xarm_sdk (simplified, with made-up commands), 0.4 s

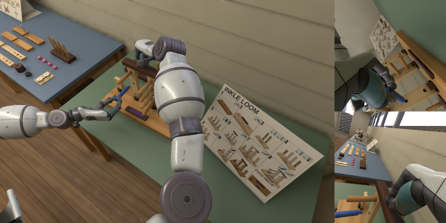R 800 413 1082, -11 34 -94, 24 92 31, 0, tips 16 61 149, 26 67 156, 9 56 79. L 648 440 936, 95 32 -2, -32 95 0, 6, tips 22 -43 153, 33 -67 154, 8 -71 155. Base. Camera 479 -179 1637, 36 46 -81, 77 -64 -3
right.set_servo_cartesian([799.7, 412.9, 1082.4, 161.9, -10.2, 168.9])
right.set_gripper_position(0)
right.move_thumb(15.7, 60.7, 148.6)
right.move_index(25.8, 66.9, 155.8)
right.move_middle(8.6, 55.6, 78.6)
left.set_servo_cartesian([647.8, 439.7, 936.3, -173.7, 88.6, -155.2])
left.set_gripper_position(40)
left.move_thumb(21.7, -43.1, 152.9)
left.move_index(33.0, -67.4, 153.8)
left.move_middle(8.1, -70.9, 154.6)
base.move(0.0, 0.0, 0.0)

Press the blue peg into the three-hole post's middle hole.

right.set_servo_cartesian([804.1, 417.3, 1061.2, 162.6, -10.3, 168.8])
right.move_thumb(24.2, 76.9, 141.9)
right.move_index(30.4, 36.1, 141.9)
right.move_middle(8.6, 55.6, 78.7)
left.set_servo_cartesian([660.1, 440.0, 934.6, -185.9, 88.8, -168.5])
left.set_gripper_position(0)
left.move_thumb(21.0, -58.1, 147.9)
left.move_index(32.7, -62.3, 152.0)
left.move_middle(7.7, -59.1, 148.7)
base.move(-0.1, 0.2, 0.0)
